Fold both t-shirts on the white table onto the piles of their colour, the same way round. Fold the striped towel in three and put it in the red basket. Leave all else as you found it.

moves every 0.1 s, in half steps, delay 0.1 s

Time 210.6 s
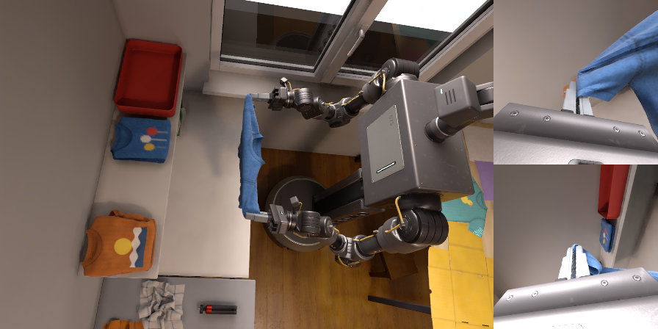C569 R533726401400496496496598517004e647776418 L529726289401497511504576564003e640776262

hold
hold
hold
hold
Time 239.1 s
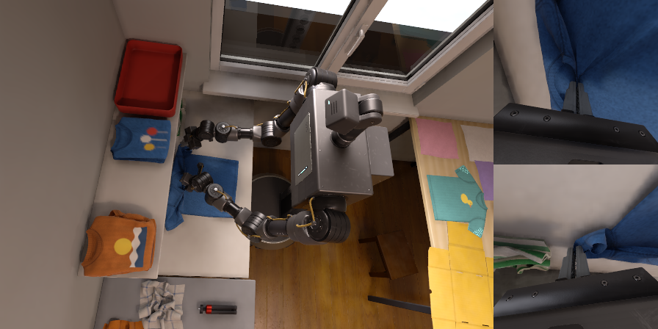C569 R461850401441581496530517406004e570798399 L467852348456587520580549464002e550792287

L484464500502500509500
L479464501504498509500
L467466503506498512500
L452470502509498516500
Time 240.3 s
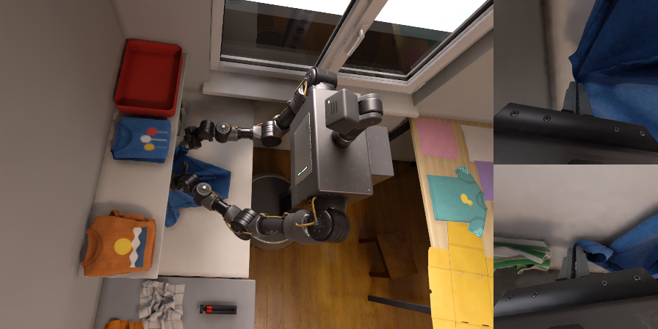C569 R461850401441581496530517406004e570798399 L440842350433569528564572474002e537784290

L471524502
L477522501502500502500
L487514501
hold
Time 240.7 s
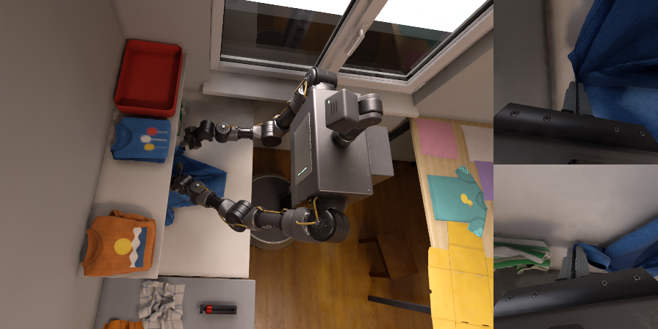C569 R461850401441581496530517406004e570798399 L433847351431567528562574475002e531778297

hold
hold
hold
hold
R500500500500500500526 L500500500500500500528
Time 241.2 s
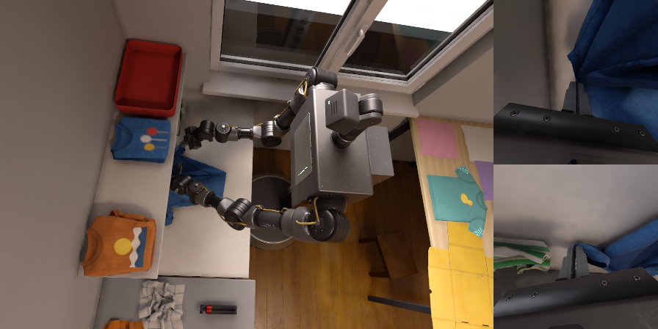C569 R461850401441581496530517406004e570798399 L433848351431567528562574475002e531778298

hold
hold
hold
hold
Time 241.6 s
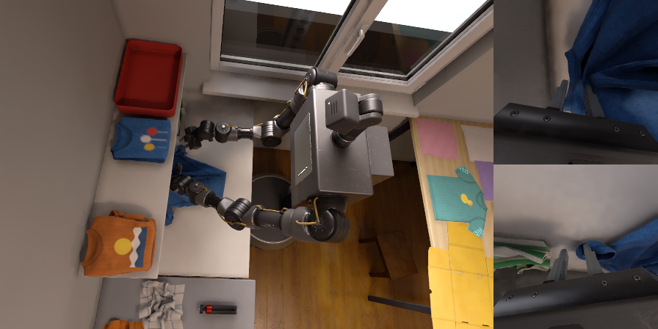C569 R461850401441581496530517406030e570798399 L433848351431567528562574475030e531778298

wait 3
L500496498
R504494509500502500500 L507482495
R509488516500504500500 L514466491500500502500
R510482519502504502500 L522460486
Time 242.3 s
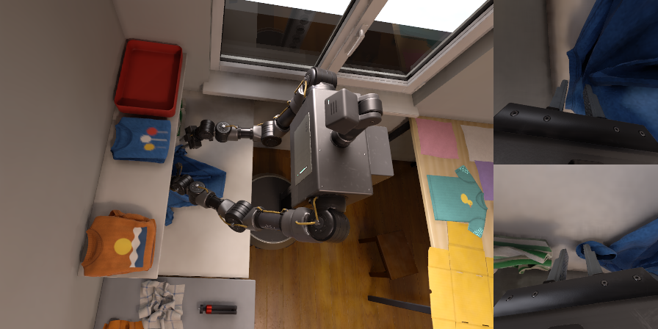C569 R461850402441581497529517406030e571798399 L434845350431567528562574475030e532779296

R511480515502504502500 L522464486503498503500
R511476507502500502500 L518478484511490498500
R510472500501496504500 L514492483518480494500
R511466496503494505500 L511496480522474493500
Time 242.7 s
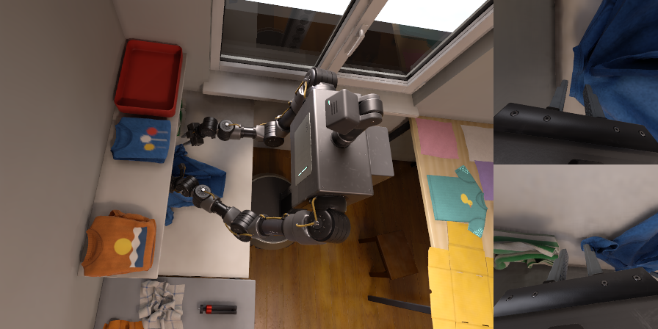C569 R463845404439580498527518406030e574799399 L438839347430566528564575482030e538785288

R512462494503496505500e520508504 L512498476525474491500
R512464492503496505500e517506506 L514498472525474491500
R510472494503494505500e514504503 L512498472523474491500
R505484497e508500502 L510498472523474491500
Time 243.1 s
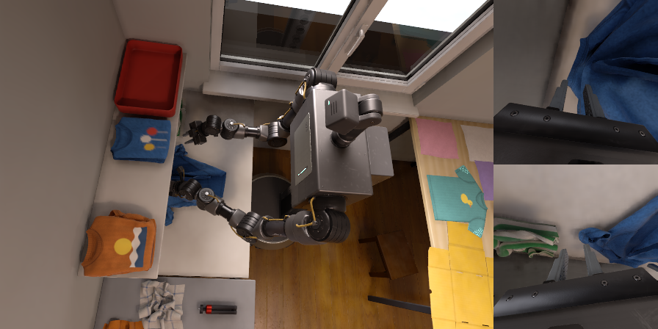C569 R466837403437577497530522407030e578800399 L441838341429566526570571508030e544790287

L511498470523476491500
L511498470523476491500e532516505
L511500468522474493500
L511500470522474493500
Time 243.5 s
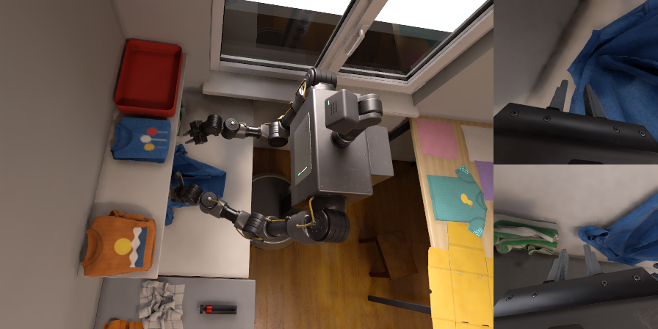C569 R466836403436577497531522408030e579800400 L443838335430567524571563533030e550793287

L509498469523474491500
L509498469523474491500
L509500469523474491500
L509500471525474491500
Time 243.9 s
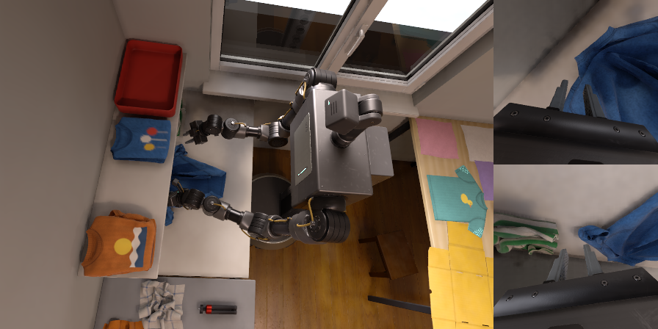C569 R466836403436577497531522408030e579800400 L445838328430568522566550556030e556795288

L508500473523474491500
L508500475523474491500
L507500477523474491500
L508500481523474491500
